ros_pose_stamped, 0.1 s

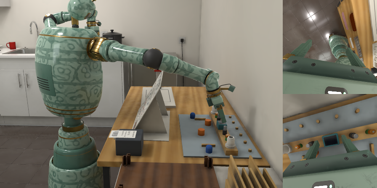R 372 -758 89, 23 -25 -94, -77 -64 -2, 72. L 394 295 369, 0 0 -100, 0 -100 0, 110. Base. Camera -851 -1420 609, 68 68 -28, 70 -71 -2
right_pose: {position: {x: 0.3717, y: -0.7578, z: 0.0890}, orientation: {x: 0.891, y: -0.419, z: 0.160, w: 0.064}}
right_gripper: {position: 0.0720}
left_pose: {position: {x: 0.3939, y: 0.2949, z: 0.3689}, orientation: {x: 1.000, y: 0.000, z: 0.000, w: 0.002}}
left_gripper: {position: 0.1100}
base: {forward: 0.0000, left: 0.0000, turn_left: 0.000}

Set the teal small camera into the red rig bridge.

right_pose: {position: {x: 0.3711, y: -0.7574, z: 0.0812}, orientation: {x: 0.892, y: -0.417, z: 0.159, w: 0.066}}
left_pose: {position: {x: 0.3941, y: 0.2950, z: 0.3688}, orientation: {x: 1.000, y: 0.000, z: 0.000, w: 0.002}}
